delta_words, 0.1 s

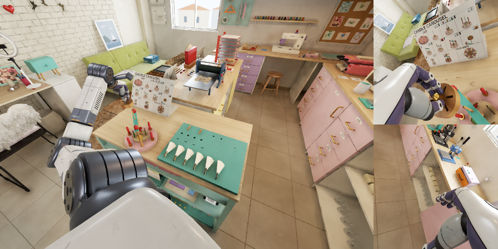R 446 298 104, 0 100 0, 93 0 38, 96, tips 15 -12 123, 21 106 124, 4 106 125, -13 107 122, -28 104 102. L -342 402 657, -1 100 4, 10 4 -99, 7, tips 15 -35 124, 24 -57 124, 6 -58 125, -10 -43 56, -22 -41 51. Head 51 42. Camera 721, 0 67 74, 100 0 0

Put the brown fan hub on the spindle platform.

R right 0 L right 19 down 11 near 13 cw 3 close 7t498488496i499503499m500510495r500500500l500500500
